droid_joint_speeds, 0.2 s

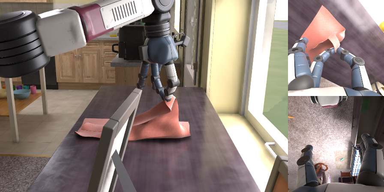R joints 143 -6 53 80 -27 -73 -33, 454 73 1229, 0 0 -100, 0 100 0, 126, tips 0 -75 145, 23 74 147, 0 74 147, -23 74 147. L joints 124 78 -138 55 96 -97 80, -131 849 1174, -7 14 -99, 82 58 2, 0, tips 0 10 145, 23 -78 145, 0 -3 148, -23 -86 142. Torso joints 289. Camera 606 828 1382, -96 -4 -28, -4 100 1

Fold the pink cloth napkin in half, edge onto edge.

[0.01, 0.00, 0.00, -0.01, 0.00, -0.01, 0.00, 0.00, 0.000, 0.000, 0.000, 0.000, 0.000, 0.000, 0.000, 0.000, 0.000, 0.000, 0.000, 0.000, -0.04, 0.25, -0.26, -0.13, 0.40, 0.07, -1.09, 1.00, 0.000, 0.000, 0.000, 0.000, 0.000, 0.000, 0.000, 0.000, 0.000, 0.000, 0.000, 0.000, -0.004]
